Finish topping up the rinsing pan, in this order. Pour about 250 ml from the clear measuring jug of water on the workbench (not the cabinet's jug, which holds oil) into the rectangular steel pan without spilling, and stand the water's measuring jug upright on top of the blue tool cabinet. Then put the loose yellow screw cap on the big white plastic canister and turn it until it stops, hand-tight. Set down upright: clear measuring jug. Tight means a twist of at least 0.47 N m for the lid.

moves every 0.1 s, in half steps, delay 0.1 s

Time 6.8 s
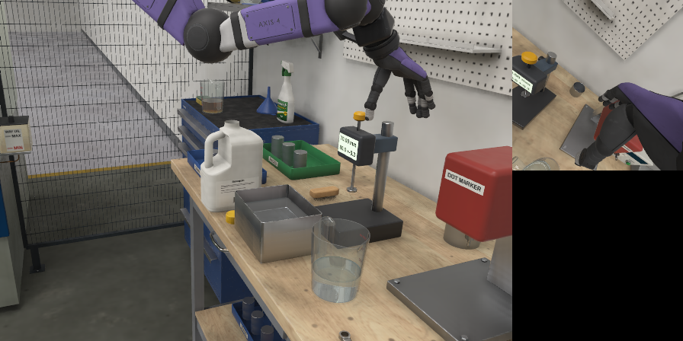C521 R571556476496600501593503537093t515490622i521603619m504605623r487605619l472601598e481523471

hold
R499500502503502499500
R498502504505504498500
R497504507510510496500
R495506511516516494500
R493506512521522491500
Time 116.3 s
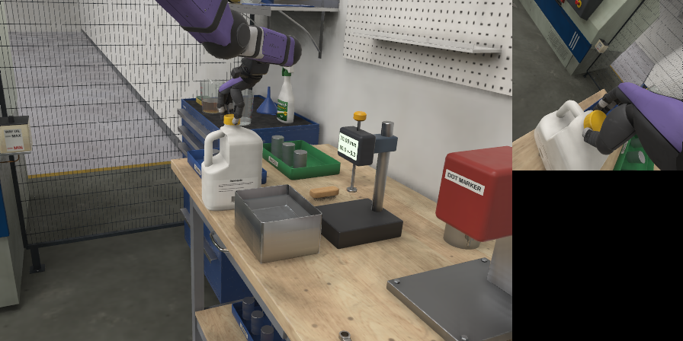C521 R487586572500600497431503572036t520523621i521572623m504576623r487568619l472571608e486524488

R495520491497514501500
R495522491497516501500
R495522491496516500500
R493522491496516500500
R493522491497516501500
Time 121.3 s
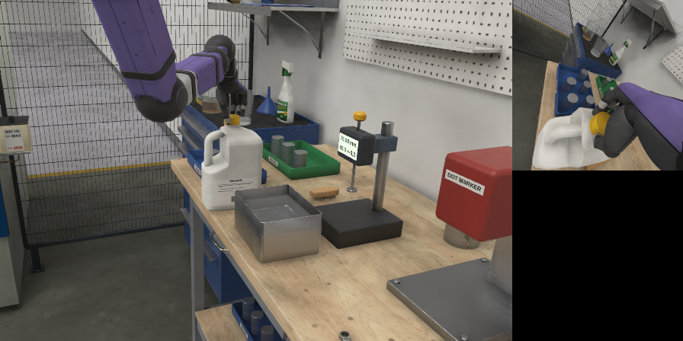C521 R483587572495600501527501596032t500524619i521565622m505577622r488578620l472571608e457551466

R498528488494510504500r500494499
hold
R497528488497508503500
R497528488497510503500
R498528488494510504500
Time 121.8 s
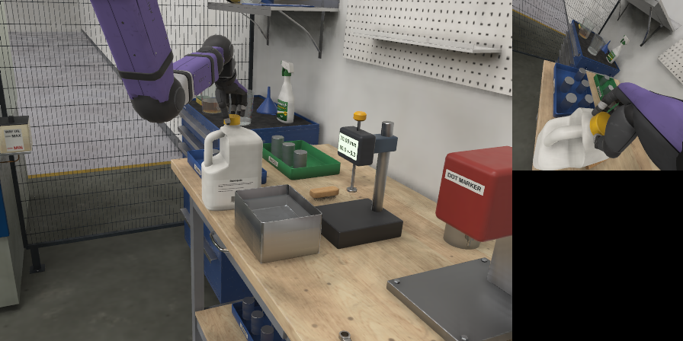C521 R483587572495600502531500595032t499524619i521564622m506578623r488579619l472571608e456552465

R498528488494510504500
R498530488495510502500r500494500
R498530488495510502500
hold
R498528488496508505500
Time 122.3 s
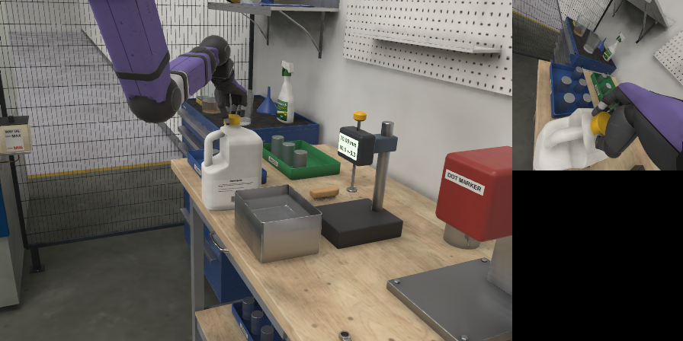C521 R482587573495600502536500593031t498524618i521563622m506577622r488580620l472571608e454552466

R498528488496510505500
R497528488495510502500
R497528488495510502500
R498528488496510505500
R498528488496510505500
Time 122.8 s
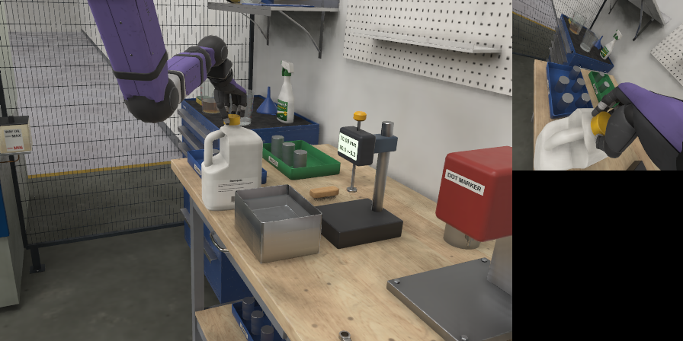C521 R482587573495600503540499592030t497525618i521563621m506578622r488580620l472571608e453552466

R498530488495510502500
R498530488495510502500
R498528488494510504500
R497528488496510505500
R499502497500500500500
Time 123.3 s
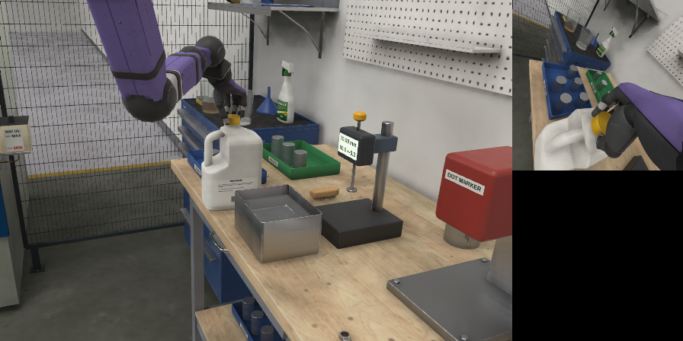C521 R482587573495600503544499590030t496525618i521562621m506578622r488580620l472571608e452551467

hold
R501504498t521537485r500494499
hold
hold
Rt518533488i499490496m499486497
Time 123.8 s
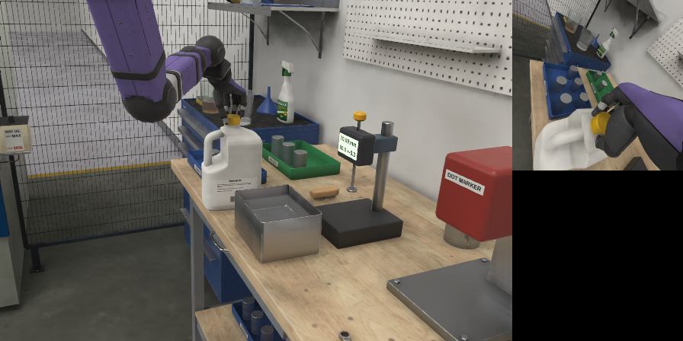C521 R482587573495600504543499590030t498525618i521563621m506578623r487581620l472571608e452552467

Rt508514497i500496499m499494499r500498500
Rt500499500i500501500m500501500r500501500l500501500
Rt500498500i500502500m500502500r500502500l500502500
Rt501497500i500503500m500503500r500503500l500504500
Rt501497500i500504501m500504500r500504500l500504500
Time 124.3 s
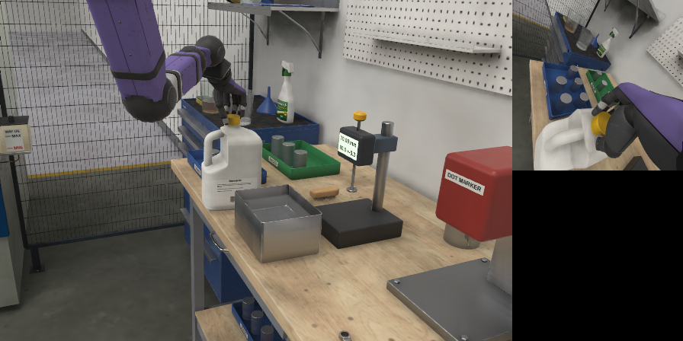C521 R482587573495600503543499590035t497523618i521565621m506580623r487583620l472572608e452552467

Rt507488502i500514502m499511500r500510500l500512498
Rt511481503i499528500m499517500r500515500l500516496
Rt512481503i499528498m499517500r501516500l500518495
Rt510488501i500516498m499508500r501509500
Rt507495500m499500500r500501500
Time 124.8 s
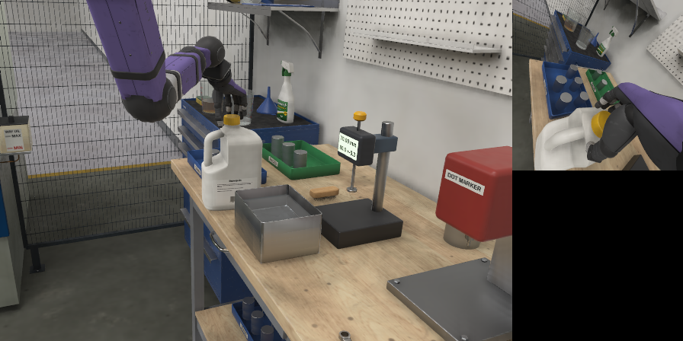C521 R482587572495600503544499590078t509503622i521593622m505599623r487600620l472592603e452551467

Rm499495500r500497500
Rr500495500
Rm500498500
hold
R500496500
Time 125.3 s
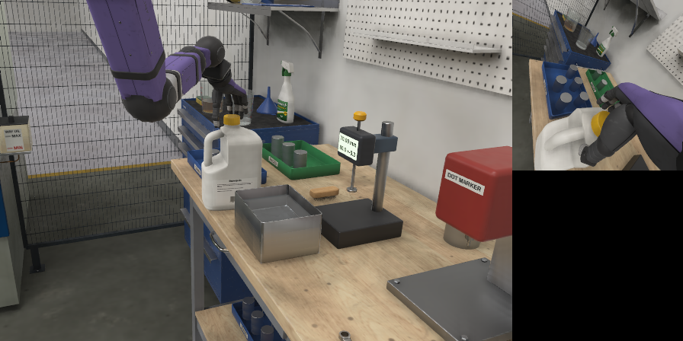C521 R482587573495600503544499590080t514500622i521595621m504595623r488596620l472595602e452551467

R500490500
R500476500
R501466498
R498460488
R497462477498500499500
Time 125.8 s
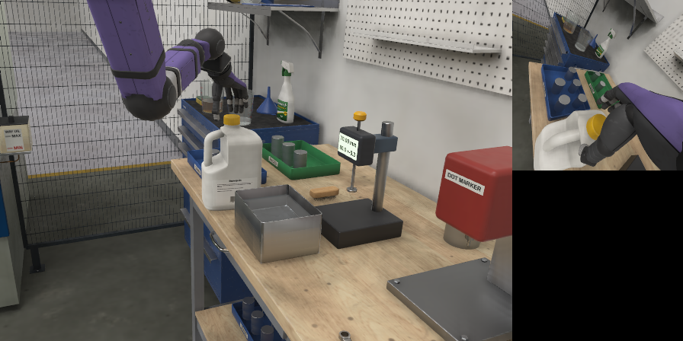C521 R482580572495600504544499590080t514500621i521595621m504595623r488596620l472595602e452551468

R491470459496500498500
R486476446494500498500
R483484438494500500500
R484486441494500500500
R486492451
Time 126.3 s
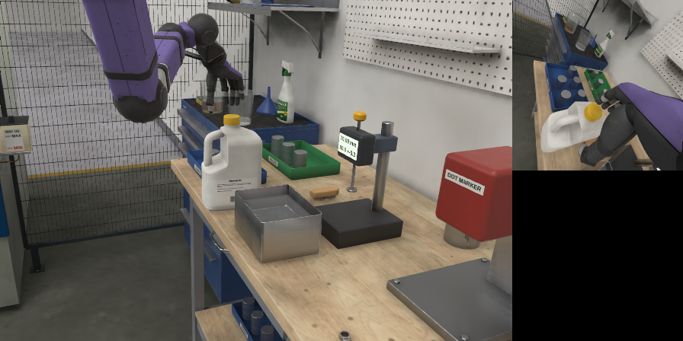C521 R479573558496600501544501590080t514500621i521595621m504595623r488596620l472595602e447552467

R489496469
R494502484496500500500
hold
hold
R501504498498500499500
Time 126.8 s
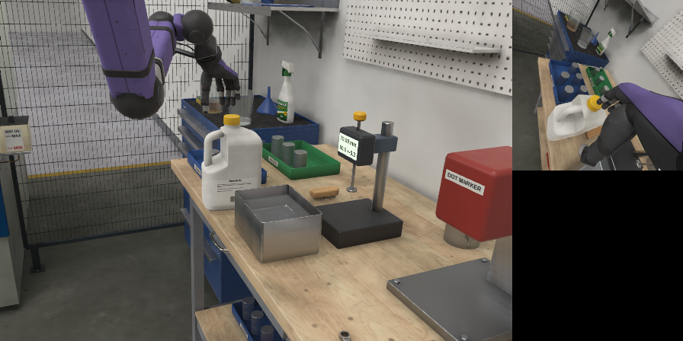C521 R477573553496600499544503590080t514500621i521595621m504595623r488596620l472595602e446551469

hold
R500500500
hold
hold
hold
hold
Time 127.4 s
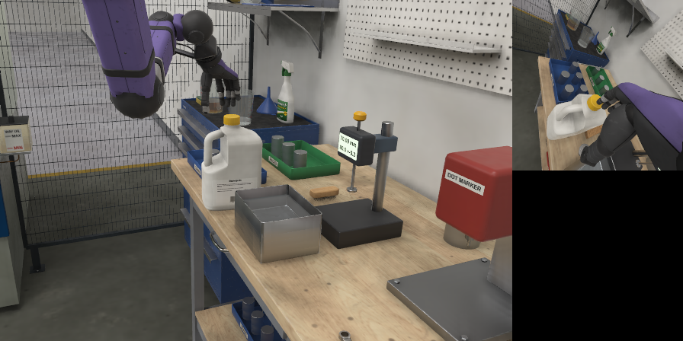C521 R477573553496600498544503590080t514500621i521595621m504595623r488596620l472595602e446551469

hold
hold
hold
hold
hold
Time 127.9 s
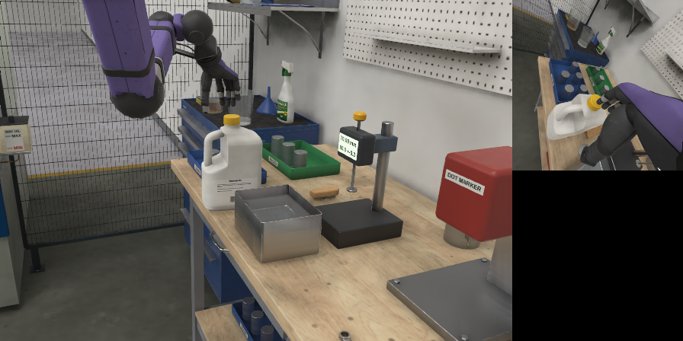C521 R477573553496600498544503590080t514500621i521595621m504595623r488596620l472595602e446551469

done
